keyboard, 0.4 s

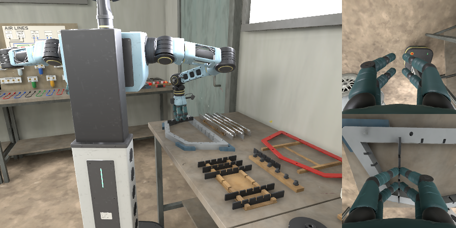R 45 420 1297, 4 100 1, 33 -1 -94, 0, tips 19 -6 130, 19 8 131, -19 7 130, -19 -7 130. L -565 303 1402, 0 100 0, 100 0 -6, 13, tips 19 14 131, 19 -14 131, -19 -14 131, -19 15 131. Base. Camera 467, -1 29 96, 100 2 0

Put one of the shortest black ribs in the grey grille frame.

R> d1 f2 j1 L> x1
